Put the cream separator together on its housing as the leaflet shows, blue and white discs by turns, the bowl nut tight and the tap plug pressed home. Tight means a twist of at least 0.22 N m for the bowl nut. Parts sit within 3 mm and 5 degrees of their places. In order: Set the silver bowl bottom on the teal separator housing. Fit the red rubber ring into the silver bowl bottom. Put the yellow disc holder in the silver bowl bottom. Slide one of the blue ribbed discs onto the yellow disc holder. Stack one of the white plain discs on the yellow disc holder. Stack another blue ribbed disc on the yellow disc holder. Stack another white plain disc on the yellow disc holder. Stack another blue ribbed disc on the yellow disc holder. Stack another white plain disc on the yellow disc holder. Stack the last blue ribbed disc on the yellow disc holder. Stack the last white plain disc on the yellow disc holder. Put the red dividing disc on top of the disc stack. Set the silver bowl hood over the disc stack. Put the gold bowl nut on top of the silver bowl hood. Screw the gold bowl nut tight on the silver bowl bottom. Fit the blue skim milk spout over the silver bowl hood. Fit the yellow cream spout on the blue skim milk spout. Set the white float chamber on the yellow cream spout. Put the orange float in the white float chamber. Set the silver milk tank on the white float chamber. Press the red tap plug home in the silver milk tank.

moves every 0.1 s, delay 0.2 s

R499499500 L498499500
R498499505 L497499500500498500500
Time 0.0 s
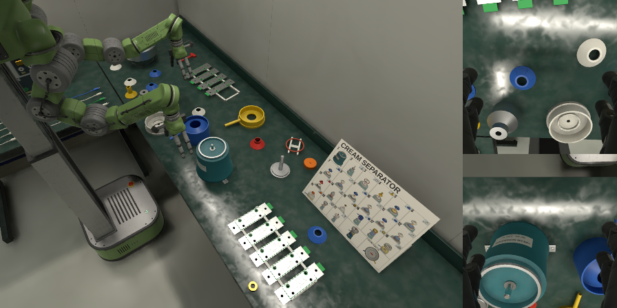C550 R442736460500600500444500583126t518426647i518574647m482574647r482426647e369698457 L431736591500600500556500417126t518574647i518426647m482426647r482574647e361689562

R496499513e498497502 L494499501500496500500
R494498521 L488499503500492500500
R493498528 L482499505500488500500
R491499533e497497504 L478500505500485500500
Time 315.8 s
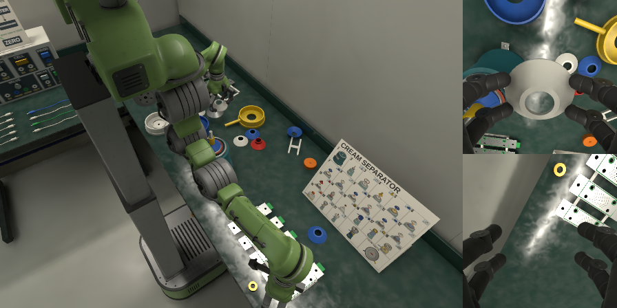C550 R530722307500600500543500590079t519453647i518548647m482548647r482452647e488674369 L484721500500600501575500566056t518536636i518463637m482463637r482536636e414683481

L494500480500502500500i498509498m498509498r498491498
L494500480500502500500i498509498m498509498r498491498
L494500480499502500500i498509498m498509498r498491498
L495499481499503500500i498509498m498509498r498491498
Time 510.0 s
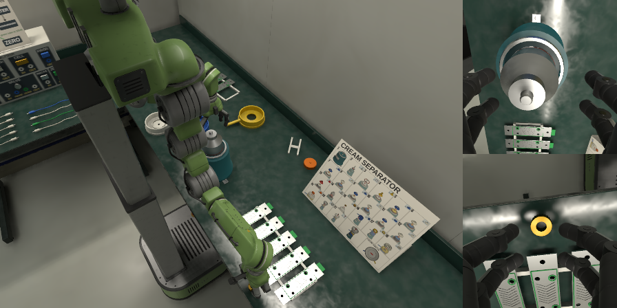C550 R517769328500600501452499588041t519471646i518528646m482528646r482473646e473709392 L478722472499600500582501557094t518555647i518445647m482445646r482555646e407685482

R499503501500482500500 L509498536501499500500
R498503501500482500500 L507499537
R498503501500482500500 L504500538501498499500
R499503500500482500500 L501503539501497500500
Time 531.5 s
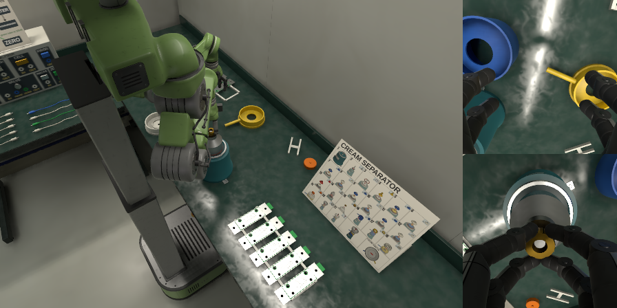C550 R477723465500600501496499600006t520491645i518513645m482508645r482493646e467686392 L476732537499600500572500570094t518555647i518445647m482445646r482555646e421685487

R498500498500544501500i507460470m509473484r509532479
R498500498500543501500i507460470m509473484r509532479
R498500499500534501500i507460470m509473484r509532479
R498500499500518501500i507460470m509473484r509532479
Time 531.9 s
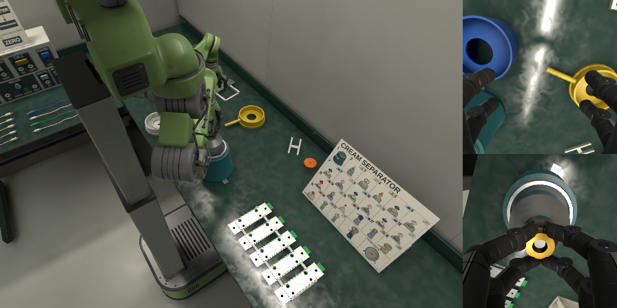C550 R477723464501600500556499583006t520491645i518513645m482508645r482493646e467686392 L477732537499600500572500570094t518555647i518445647m482445646r482555646e421685487

Ri507460470m509473484r509532479
Ri507460470m509473484r509532479
Ri507460470m510473484r509532479
R499500499500504501500i507460470m510473484r509532479
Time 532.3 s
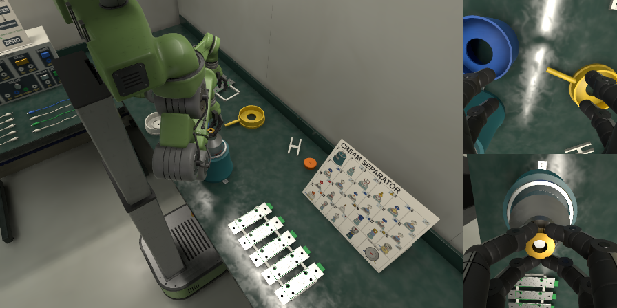C550 R477723464501600500579499561006t520491645i518513645m482508645r482493646e468688393 L477732537499600500572500570094t518555647i518445647m482445646r482555646e421685487

R499499500500511501500i507460470m510473484r509532479
R498499500500513501500i507460470m510473484r509532479
Ri507460470m510473484r509532479
R499499499501502500500i507460470m510473484r509532479
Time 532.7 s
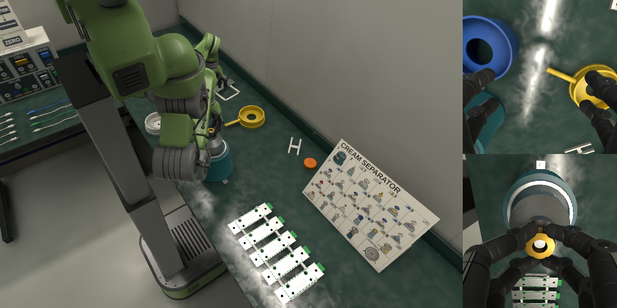C550 R477723464501600500583500556006t520491645i518513645m482508645r482493646e468688393 L477732537499600500572500570094t518555647i518445647m482445646r482555646e421685487

Ri507460470m510473484r509532479
Ri507460470m510473484r509532479
Ri507460470m510473484r509532479
Ri507460470m510473484r509532479
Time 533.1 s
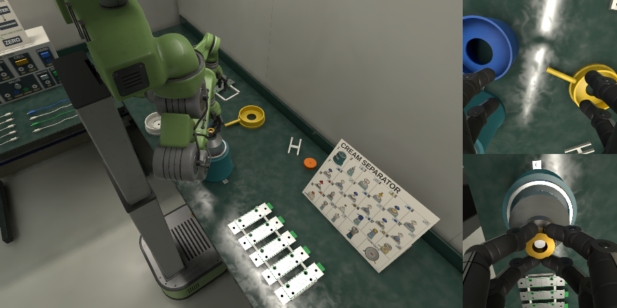C550 R477723464501600500586499550006t520491645i518513645m482508645r482493646e468688393 L477732537499600500572500570094t518555647i518445647m482445646r482555646e421685487

Rt497518490i503468480m504479489r504526485
Rt499506497i503488495m503493497r503509496
Rt500499500i500501500m500501500r500499500
R498498500t499498500i500501500r500499500
R498498500t499498500i500502500m500502500r500499500
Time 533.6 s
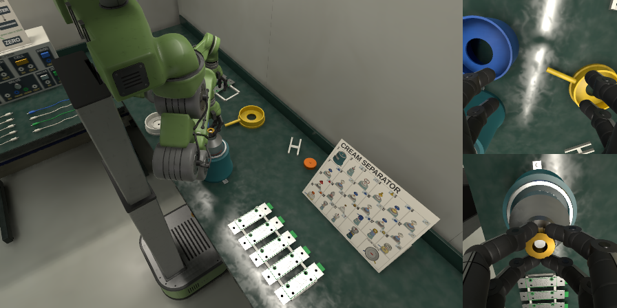C550 R477723464501600500586499550007t521491645i518513645m482509645r482492646e468688393 L477732537499600500572500570094t518555647i518445647m482445646r482555646e421685487

R498498500t499498500i500501500m500502500r500498500
R498498501t499495500i500505500m500506500r500493500
Rt498489500i500510500m500513501r500484500
R499499500t498487500i500512500m500514501r500483499
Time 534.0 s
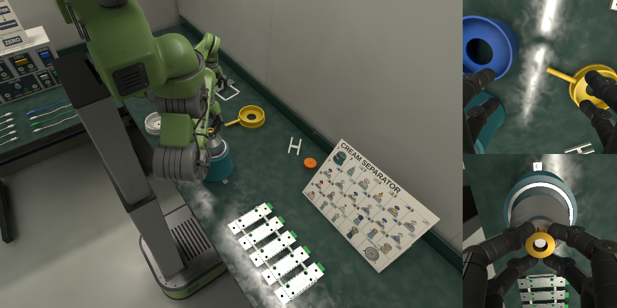C550 R476722464500600500586500550015t520487646i518517646m482512645r482490646e468688393 L477732537499600500572500570094t518555647i518445647m482445646r482555646e421685487

Rt499493500i500506500m500513501r500490500
Ri500499500m500504500r500498500
Rt500501501i500496501m500499501r500502501
Ri500496500m500497500
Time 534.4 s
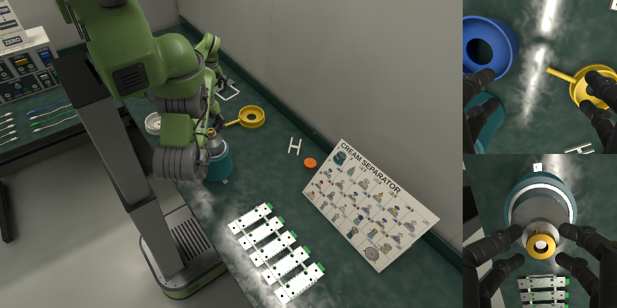C550 R476722465500600500586500550037t518475646i518528646m482526646r482474646e468688394 L476732537499600500572500570094t518555647i518445647m482445646r482555646e421685487

R500501499i500498500
R500502499t500501500
Rm500499500
hold
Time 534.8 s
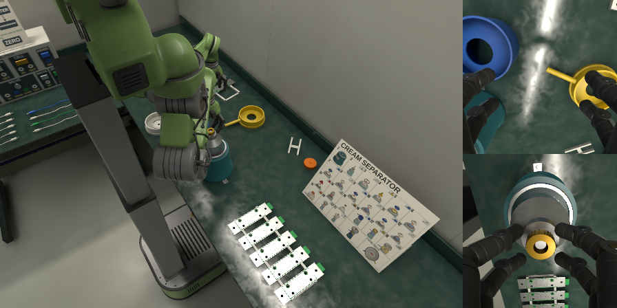C550 R476723465500600500586500550032t518476647i518524647m482524646r482476647e468688394 L476732537499600500572500570094t518555647i518445647m482445646r482555646e421685487

R499500499
hold
R499500499500493500500
R500500499500472500500
R500500499500453500500
R500499499500444500500e499487495
